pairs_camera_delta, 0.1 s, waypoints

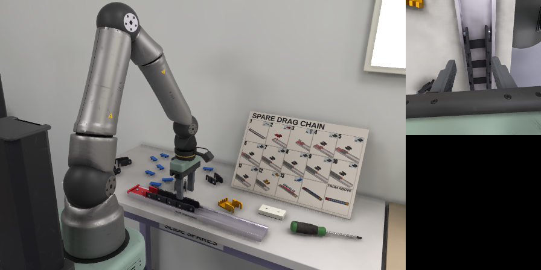R -57 184 1117, -2 95 32, -50 27 -82, 54. Base. Camera 603, 2 -95 -32

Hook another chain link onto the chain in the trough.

position x=-26 y=-28 z=+23 rotation rx=+0.0 ry=-0.7 rz=-0.2 | base forward=+0 left=+0 turn_left=+0.0
